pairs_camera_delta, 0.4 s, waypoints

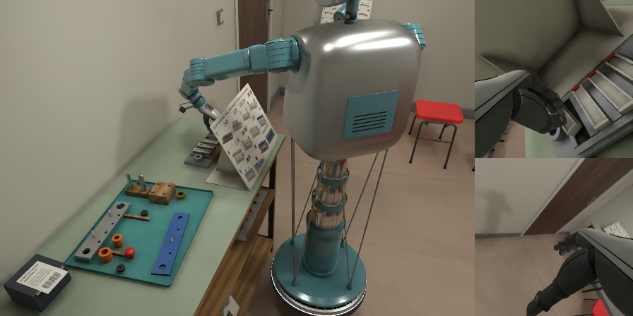R 421 -508 1719, 3 82 57, -26 -54 80, 96, tips 15 -12 123, 21 106 124, 4 106 125. L -106 -124 1650, 8 79 61, -95 -13 29, 12, tips 15 -33 124, 24 -60 127, 6 -61 125. Base. Camera 898, -3 -82 -57

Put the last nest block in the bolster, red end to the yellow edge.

R: position x=+0 y=+0 z=+0 | L: position x=+5 y=-3 z=-2 rotation rx=-1.7 ry=-4.4 rz=-1.5 grip=+55 thumb thumb_x=+0 thumb_y=+30 thumb_z=+0 index index_x=+0 index_y=-29 index_z=-1 middle middle_x=+0 middle_y=-28 middle_z=+0 | base forward=+0 left=+0 turn_left=+0.0
